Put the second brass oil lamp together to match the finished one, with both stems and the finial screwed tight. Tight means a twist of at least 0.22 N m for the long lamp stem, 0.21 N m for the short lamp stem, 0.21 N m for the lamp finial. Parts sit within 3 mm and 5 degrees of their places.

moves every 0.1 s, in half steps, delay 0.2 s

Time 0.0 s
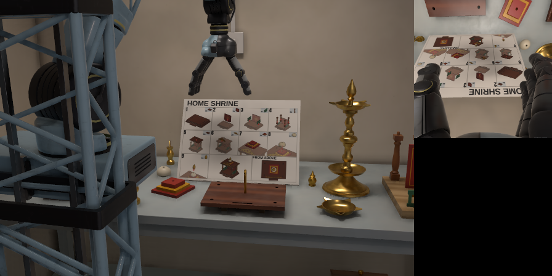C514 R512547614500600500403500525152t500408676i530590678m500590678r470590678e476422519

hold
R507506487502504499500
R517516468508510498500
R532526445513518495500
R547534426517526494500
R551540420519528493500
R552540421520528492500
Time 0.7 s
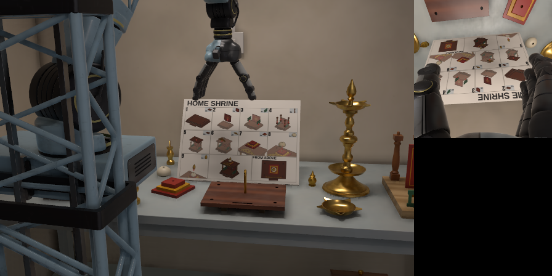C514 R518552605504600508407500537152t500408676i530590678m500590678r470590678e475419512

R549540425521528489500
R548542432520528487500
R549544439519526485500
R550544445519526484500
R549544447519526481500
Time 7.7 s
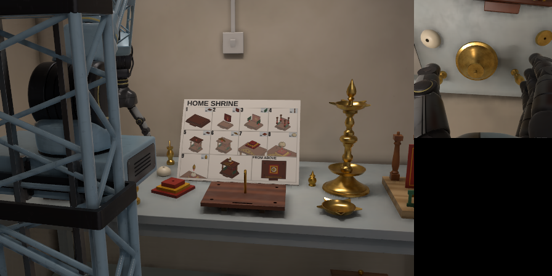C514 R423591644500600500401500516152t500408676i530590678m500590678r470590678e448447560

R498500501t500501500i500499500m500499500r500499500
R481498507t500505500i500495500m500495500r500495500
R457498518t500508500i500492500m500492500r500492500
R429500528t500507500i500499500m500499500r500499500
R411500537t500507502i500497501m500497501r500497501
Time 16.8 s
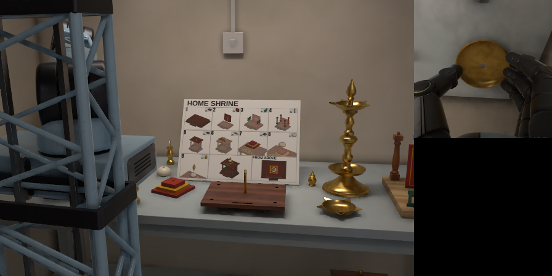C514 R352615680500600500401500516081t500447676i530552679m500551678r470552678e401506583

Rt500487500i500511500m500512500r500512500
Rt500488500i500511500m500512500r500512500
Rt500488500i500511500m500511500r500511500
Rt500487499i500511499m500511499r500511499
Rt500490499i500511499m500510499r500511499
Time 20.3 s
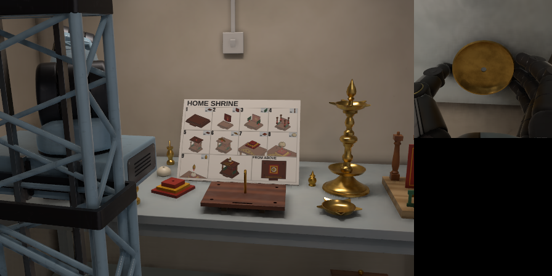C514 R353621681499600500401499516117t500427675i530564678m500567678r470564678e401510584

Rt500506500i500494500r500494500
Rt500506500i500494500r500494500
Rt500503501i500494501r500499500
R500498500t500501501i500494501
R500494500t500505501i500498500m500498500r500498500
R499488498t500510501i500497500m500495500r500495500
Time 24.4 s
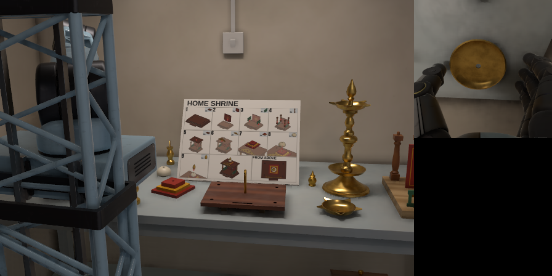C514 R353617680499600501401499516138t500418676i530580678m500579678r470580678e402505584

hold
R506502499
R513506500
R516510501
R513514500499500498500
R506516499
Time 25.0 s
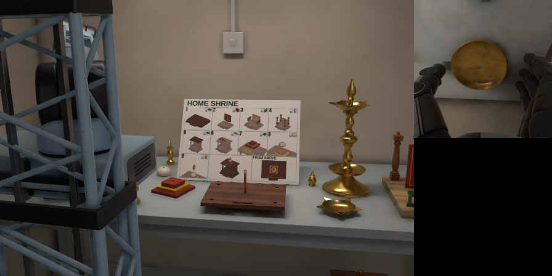C514 R355618680499600501401499516138t500418676i530580678m500580678r470580678e403505584

R501516497
R499508498
hold
hold
hold
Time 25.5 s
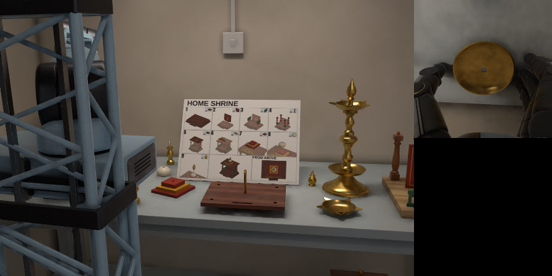C514 R356621680500600500401500516138t500418676i530580678m500580678r470580678e403507584

Rt500502501i500499500m500499500r500499500
R501500502t500505501i500496500m500496500r500496500
Rt500505500
R501502502i500496500m500496500r500496500
Ri500496500m500496500r500496500
R500500500t500501500m500496500r500496500
Rt500502500i500496500m500496500r500496500
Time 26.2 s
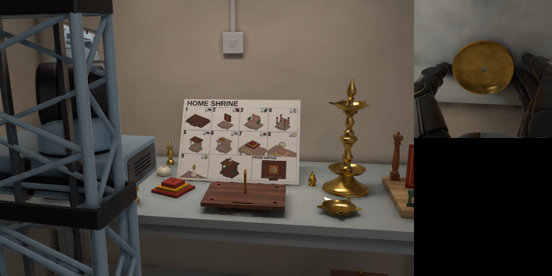C514 R356621680500600500401500516128t500423676i530575679m500575678r470575678e403508584

Rt500503500i500496500m500496500r500496500
Rt500504500i500496500m500496500r500496500
Ri500496500m500496500r500496500
Rt500503500i500496500m500496500r500496500
Rt500503500i500496500m500496500r500495500
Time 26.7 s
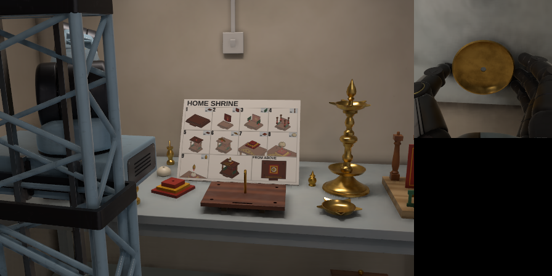C514 R356621680500600500401500516118t500427676i530569678m500568678r470569678e403508584

Rt500504500i500496500m500496500r500495500
Rt500504500i500496500m500501500r500495500
Rt500504500i500495500r500495500
Rt500499500i500495500r500495500
Ri500495500r500495500
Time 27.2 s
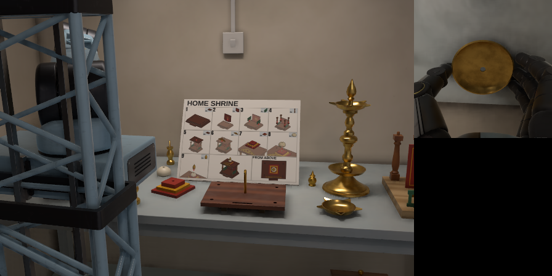C514 R356621680499600500401499516113t500431676i530564678m500567678r470563678e403508584

Ri500495500r500495500
Ri500495500r500495500
Ri500495500r500499500
Ri500495500r500501500
Rt500504500i500499500r500499500
Rt500513500i500495500m500495500r500494500
Rt500522500i500490500m500490501r500489500
Rt500528500i500486500m500487501r500485500
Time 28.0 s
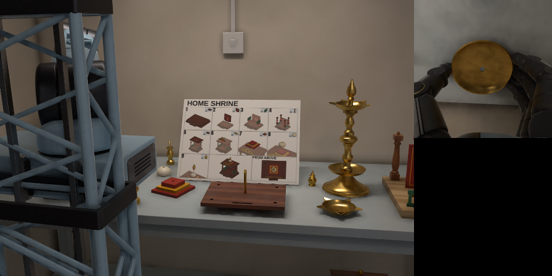C514 R356621680499600500401499516114t500430676i530558678m500568678r470559678e403508584

Ri500485500
Rt500527499i500483499m500486500r500483499
hold
hold
hold
hold
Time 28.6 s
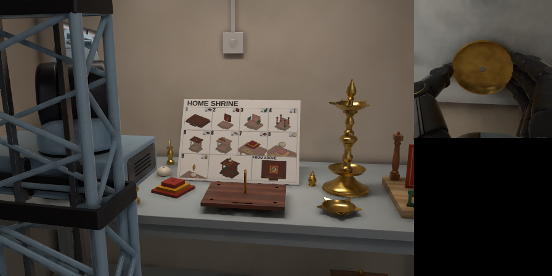C514 R356621680499600500401499516108t500434676i530557678m500565678r470558678e403508584

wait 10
R502498499
R502496499
hold
hold
R500494500
R498492501
R498490501
hold
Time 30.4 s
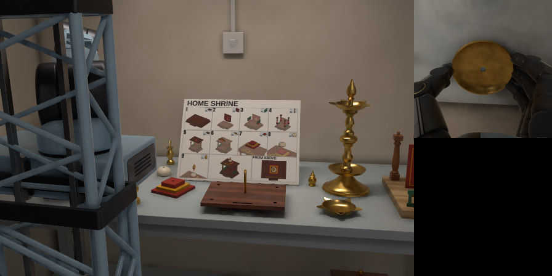C514 R356621680500600500401500516108t500433676i530557678m500564678r470557678e403507584

hold
hold
R501478497
R502456495
R506430490
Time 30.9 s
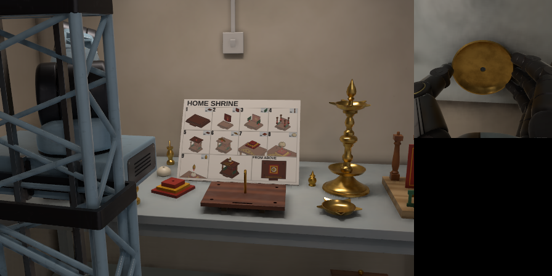C514 R356620680500600500401500516108t500433676i530557678m500564678r470557678e403506584

R512424485
R522420482
R532424479
R544430480
R554440479
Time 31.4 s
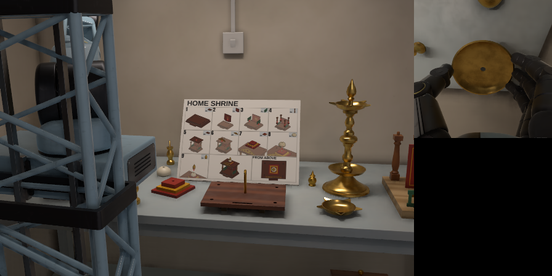C514 R359603677500600501401500516108t500433676i530557678m500564678r470557678e408488581

R562462477
R570482475
R577494474
R580492472
R583492473
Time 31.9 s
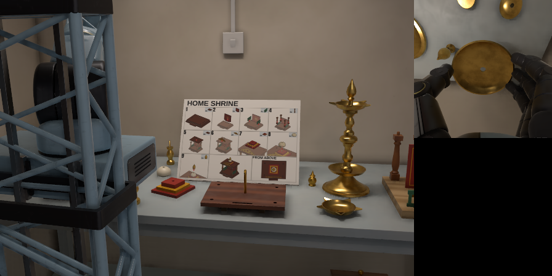C514 R375593671500600501401499516108t500433676i530557678m500564678r470557678e420472576

R584494475
R580498477
R576496477
R574496473
R575494470
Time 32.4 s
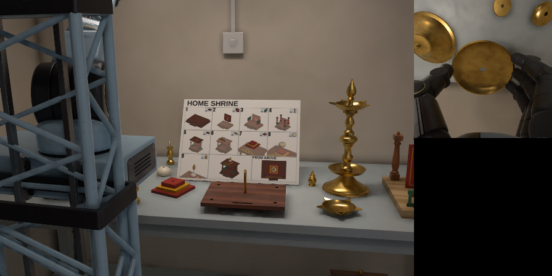C514 R396592665499600501401499516108t500433676i530557678m500564678r470557678e433462572

R579498470
R580500472
R576508472
R568514474
R561526478
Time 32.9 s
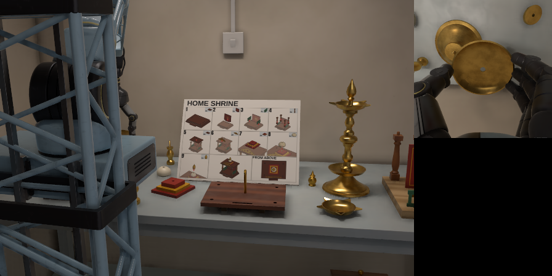C514 R416592658499600500401499516108t500433676i530557678m500564678r470557678e444456567

R553536484
R536538491
R520530494
R506516499
hold
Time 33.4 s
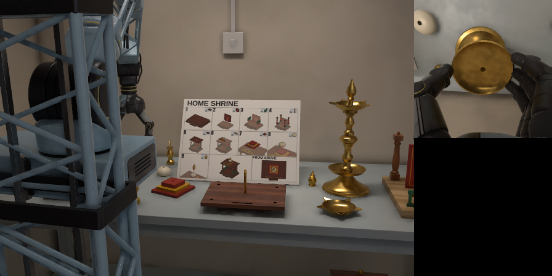C514 R428600653499600500401499516108t500433676i530556678m500564678r470557678e450457568

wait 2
R499498498
R499500498
R499502498
hold
R500504500
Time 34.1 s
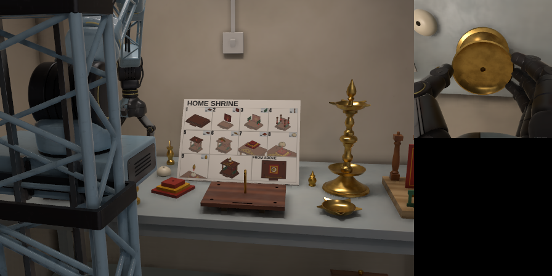C514 R429602653500600500401500516108t500433676i530556678m500564678r470557678e450458568

R499506498
R499506498
R499504498
R500502500t500529498i500484500m500486501r500485500
Rt500525497i500488499m500485500r500487499
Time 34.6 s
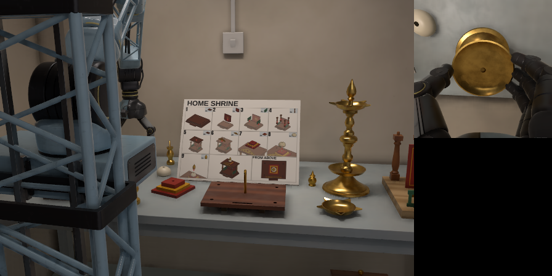C514 R429604653500600500401500516096t500441676i530550677m500560678r470551677e450459569

Rr500487500
Ri500490499m500488500r500489499
Ri500491500
R502496499499496498500
R503496501500492496500
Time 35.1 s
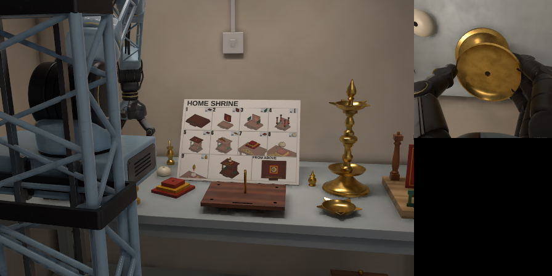C514 R429604653500600500401500516092t500441676i530546677m500556677r470547677e450459569

R503496501500488491500
R503496501499484489500
R501496502498484488500t500526496i500488499m500487500r500487499
R501500502498484488500t500520496i500485498m500485499r500484499
R502500499498484488500t500517496i500484498m500485498r500484499
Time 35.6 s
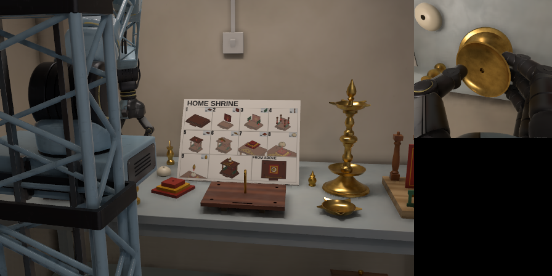C514 R430603654507600500400507505058t500465674i530537677m500546678r470537676e446459569

R504500498500482487500t500494503i500503502m500501501r500503502
R504500498501482488500i500505502m500503501r500506502
R502500499501484488500i500502502m500500501r500503502
R502502499501486488500i500496500m500495500r500496500
R501502497501486488500i500495500
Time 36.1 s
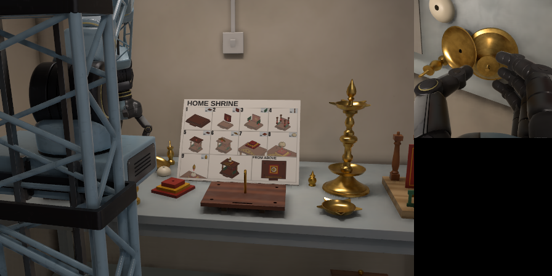C514 R431603654517598501402517490048t500466675i530531678m500538678r470531678e440459569

R501504497500488491500i500495500m500495500r500495500
R500502500502492495500i500495500m500495500r500496500
R502502499501496497500i500495500m500495500r500496500
Ri500495500m500495500r500495500
Ri500495500m500495500
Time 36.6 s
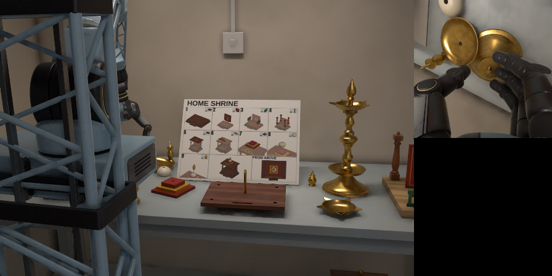C514 R431604653523597504405524481042t500464676i530523678m500530678r470524678e437458569

Ri500495500m500495500r500496500
R500500500i500495500m500495500r500495500
Ri500495500m500495500
Ri500495500m500500501r500495500
Ri500495500m500501500r500495500
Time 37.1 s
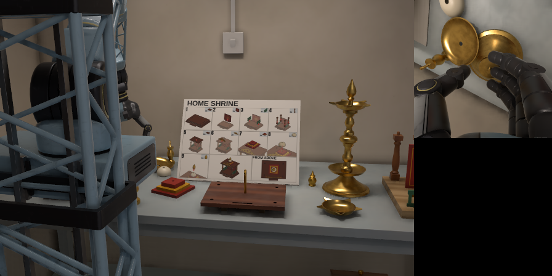C514 R431604653524597504405524481036t500464676i530516678m500524678r470518678e436458569

Ri500495500r500495500
Ri500495500r500495500
Ri500495500r500495500
Rr500495500
Rt500505499i500498499m500497499r500498499
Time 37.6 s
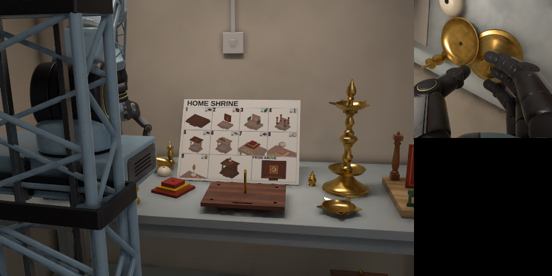C514 R431604653524597504405524481037t500464676i530508678m500525678r470510678e436458569

Rt500514497i500495497m500492498r500495497
Rt500522493i500491495m500488496r500492495
Rt500519494i500492496
Rt500511497i500493498m500489497r500494499
Rt500501501i500497501m500492499r500498501
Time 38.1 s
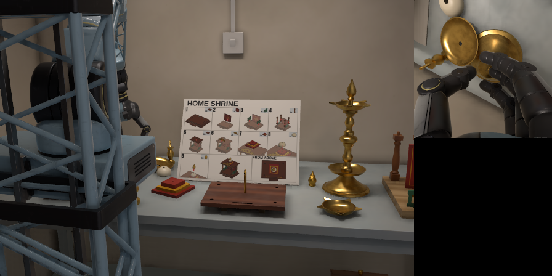C514 R430604653524597504405524481014t500482671i530499674m500520677r470502674e436458569

Rt500495503i500500502m500494500r500500502
Rt500493503i500502502m500495500r500501502
Rt500492503i500503502m500496500r500502502
hold
hold
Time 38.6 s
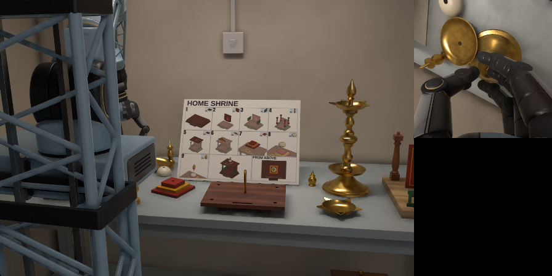C514 R430604653523597504405524481015t500480673i530499676m500518678r470501676e436458569

Rt500498501
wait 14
Rm500496499
Rt500488504i500517505m500510503r500516505
Rt500466506i500552508m500538505r500546508
Rt500445502i500570503m500551503r500567504
Rt500454498i500556498m500543499r500563496
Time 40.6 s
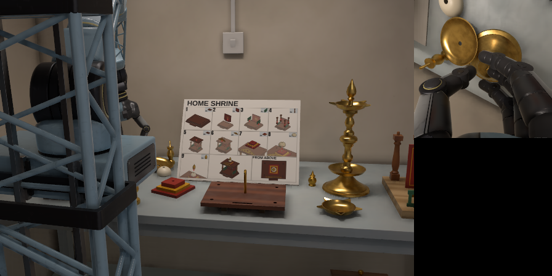C514 R431604653523597504405524481030t500470677i530509680m500524680r470510680e437458569

Rt500469496m500540497r500542493
Rt500483496i500519495m500524495
Rm500513497
Rm500505498r500502499
Rt500497499
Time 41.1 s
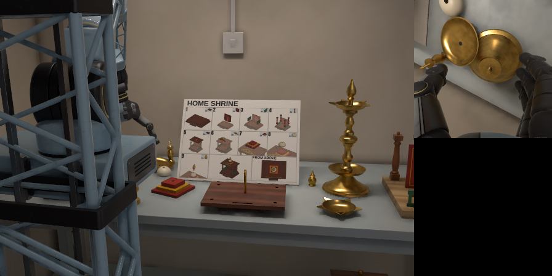C514 R431604653524597504405524481140t500417677i530578680m500581679r470582679e437458569

Rt500500499
hold
hold
R498494501
R497488499
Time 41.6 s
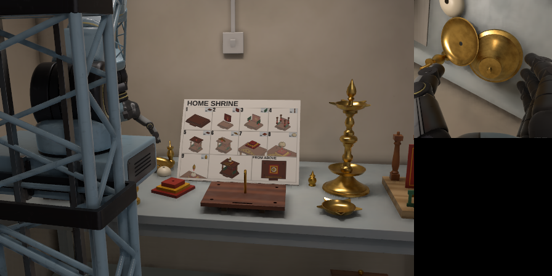C514 R431604653524597504405524481144t500416675i530582678m500583678r470583678e436458569

R499478498500506504500
R503468496500512509500
R505460497499520512500
R504456495500526513500
R504466495500530513500
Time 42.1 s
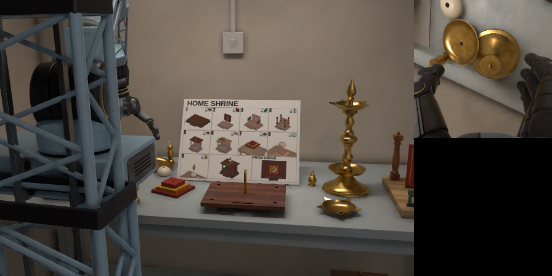C514 R431598653519598502403519489144t500416675i530582678m500583678r470583678e440455567

R508476494500532513500
R510488493499532512500
R511490494501532511500
R512492494501532511500
R514492493502532508500
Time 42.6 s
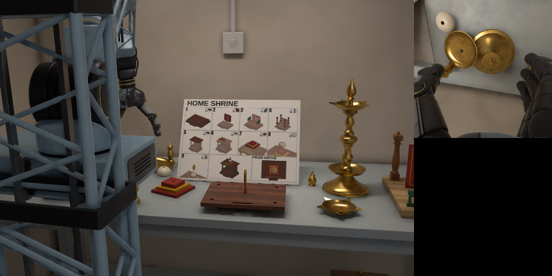C514 R432592651509600499402509517144t500416675i530582678m500583678r470583678e445451564

R514494493502532508500
R511494494501532506500
R513494495503534505500
R513496495502534504500
R511496494502530504500
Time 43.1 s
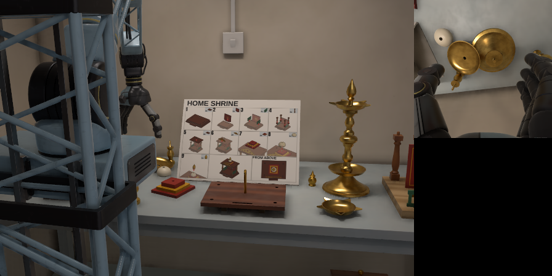C514 R435590650502600499411502545144t500416675i530582678m500583678r470583678e448449561

R509496495501526502500
R508498498501522502500
R504498500500516500500
R502498499500508500500
R500498500
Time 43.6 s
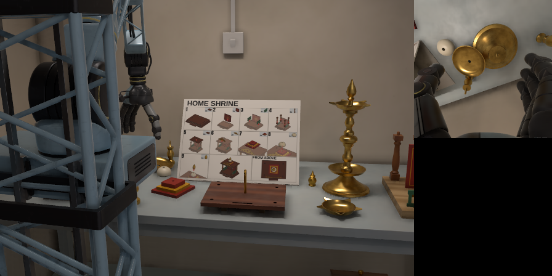C514 R438590649500600500423500564144t500416675i530582678m500583678r470583678e448447560

hold
hold
R508500503500508500500t500502500i500499499m500498500r500498500
R517500507500518500500t500505500i500496499m500494500r500495500
R526502511500526500500t500508500i500492500m500491500r500492500
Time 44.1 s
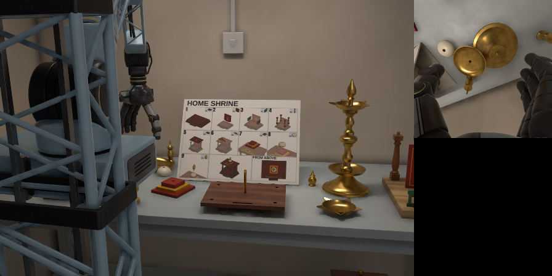C514 R438589649500600500425500566143t500416675i530582678m500582678r470582678e447447560

R530504514500532500500t500510500i500491500m500490500r500490500
R531504516500534500500t500509500i500490500m500490500r500490500
R531502516500534500500t500507500i500489500m500489500r500489500
R528504515500534500500t500506500i500489500m500489500r500489500
R528504515500536500500t500506500i500489500m500489500r500489500
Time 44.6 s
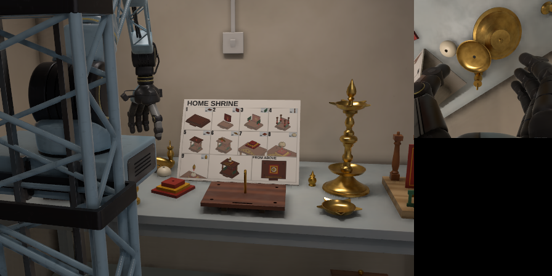C514 R445590653500600500446500584115t500428676i530568678m500567678r470568678e448450562

R529504512500536500500t500507500i500489500m500489500r500489500
R531502511500534500500t500508500i500489500m500489500r500489500
R529502512502534499500t500509500i500489500m500489500r500489500
R527502513500536500500t500510500i500488500m500488500r500489500
R524506512500534500500t500510500i500488500m500488500r500488500
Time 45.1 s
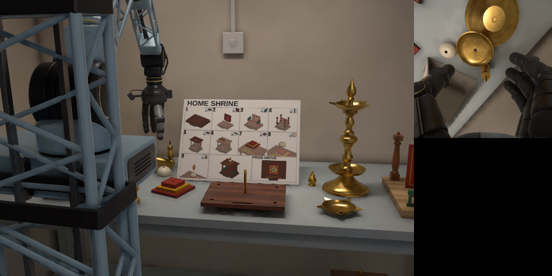C514 R453591656500600500476500597089t500438676i530551678m500550678r470551678e447452564

R524510512500534500500t500510500i500488500m500490500r500489500
R526512511500534500500t500510500i500495500m500495500r500495500
R525514510500534500500t500511500i500496500m500497500r500496500
R523516510502532499500t500511500
R518516509502530499500t500502500
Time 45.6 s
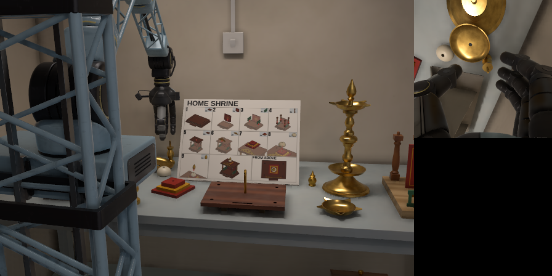C514 R459593660500600499507501600063t500452676i530538678m500538678r470538678e447456567

R514510509500522500500t500508498i500494499m500494499r500494499
R510508506500516500500t500502500i500499500m500499500r500499500
Rt500501500
R502502499t500508499i500498500m500498500r500498500
Rt500501500i500501500m500501500r500501500
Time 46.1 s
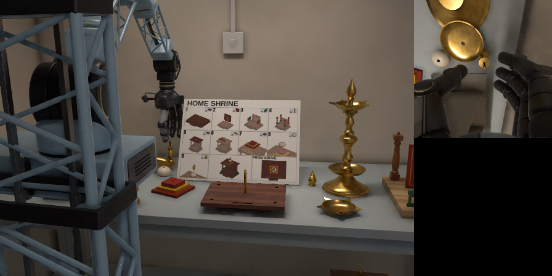C514 R462596662500600500525500597053t500459675i530535678m500535678r470535678e446459570

Rt500501500i500500501m500500501r500501500
Rt500499501i500502500m500502500r500502500
R501508502i500501500m500501500
R501516502i500501500m500501500
R500526500
R500530500
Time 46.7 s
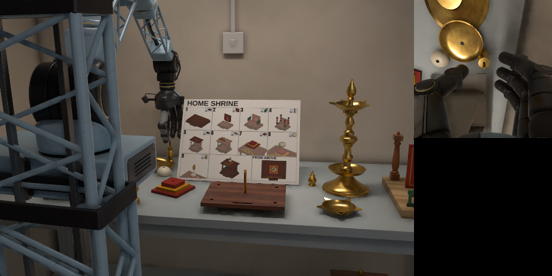C514 R462598662500600500525500597051t500461676i530536678m500536678r470536678e447460570

R500534500
R502536499
R502534499
R500528500
R501524502
